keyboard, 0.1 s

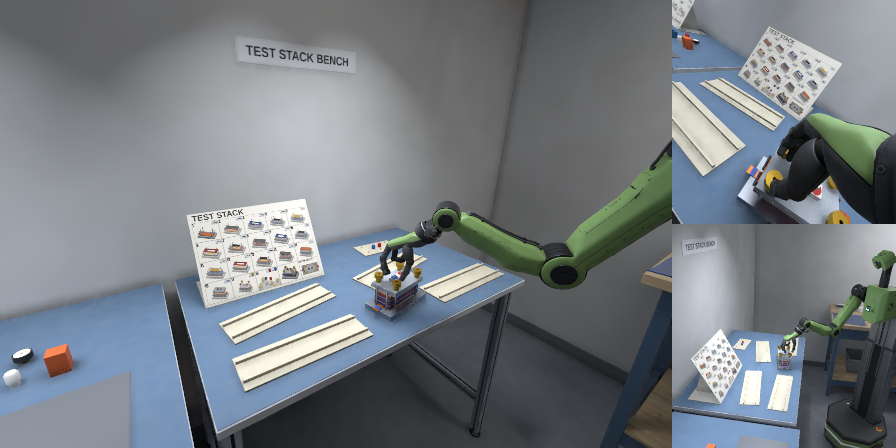R 172 423 794, -14 98 -12, -76 -3 65, 35, tips 15 22 124, 24 72 125, 6 72 125, -10 40 66. Base. Camera 559, 0 32 95, 100 -1 0

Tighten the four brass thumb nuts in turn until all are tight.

> a7 r1 w7 i4 q6 l2
